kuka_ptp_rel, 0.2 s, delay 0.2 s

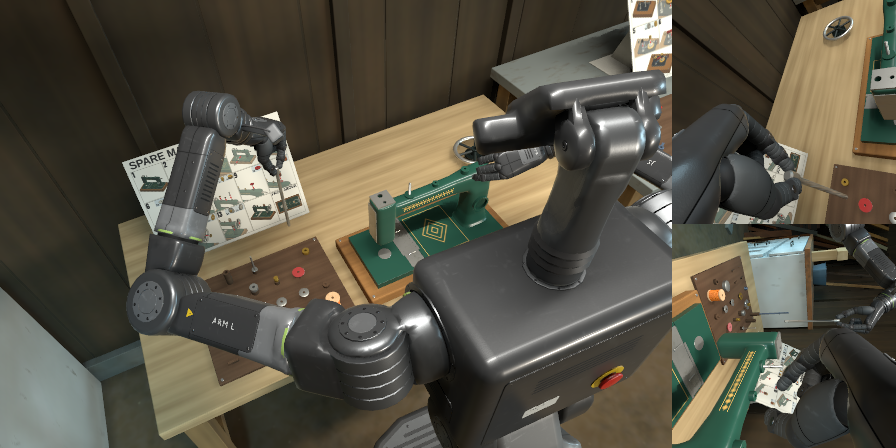R joints 7 62 -7 121 -74 53 85, 400 -212 281, 66 32 -68, -27 95 18, 10, tips 15 29 124, 15 64 125, 6 43 75, -10 40 66, -22 39 59. L joints 71 47 -44 96 83 -85 -7, 506 212 388, 0 0 -100, -67 75 0, 0, tips 16 -36 124, 16 -57 125, 7 -45 62, -10 -43 56, -22 -42 50. Torso joints 376. Base. Camera -245 318 1036, 64 -18 -75, -36 -93 -8

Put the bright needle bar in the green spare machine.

R: GRIP(10.0)
L: PTP_REL {A1 1.84, A2 -3.77, A3 -0.80, A4 0.68, A5 -0.23, A6 -1.07, A7 2.66}
L: GRIP(0.1)
